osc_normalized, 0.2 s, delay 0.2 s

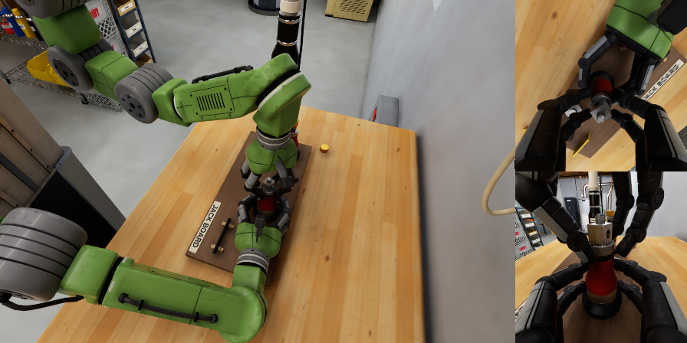R 484 34 64, 9 98 -18, 100 -9 0, 27, tips 18 -21 146, 18 22 146, -18 29 146, -18 -28 146. L 484 38 116, 0 0 -100, -93 -36 0, 25, tips 18 21 147, 18 -21 147, -18 -20 147, -18 21 146. Base. Camera 488 -290 589, -5 61 -79, 99 11 2

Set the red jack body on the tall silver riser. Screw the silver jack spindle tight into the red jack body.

[0.000, 0.000, 0.000, 0.000, 0.000, 0.000, 0.81, 0.000, 0.000, 0.000, 0.000, 0.000, 0.000, 0.000, 0.000, 0.000, 0.000, 0.000, 0.000, 0.000, 0.000, 0.000, 0.000, 0.000, 0.000, 0.78, 0.000, -0.016, 0.000, 0.000, 0.014, 0.000, 0.000, 0.014, 0.000, 0.000, -0.007, 0.000, 0.000, 0.000, 0.000]
